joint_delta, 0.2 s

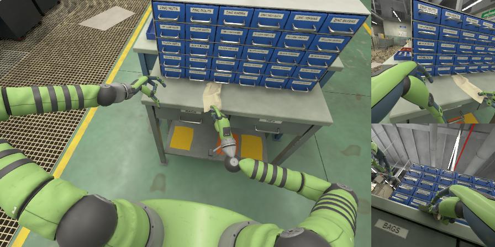R joints 61 102 49 127 -59 -63 -70, 601 -39 844, 84 38 -38, 41 0 91, 0, tips 26 65 142, 26 79 146, 5 30 68. L joints 72 48 69 128 -164 11 133, 596 206 946, 20 -64 -74, -97 0 -26, 61, tips 15 13 143, 15 -94 144, 7 -33 81. Torso joints 452. Camera 44 12 1554, 56 9 -82, 15 -99 0

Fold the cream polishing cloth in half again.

Rt500497501i499493499m500500500 L500500500500500500500501t500500500i500499500m500500500
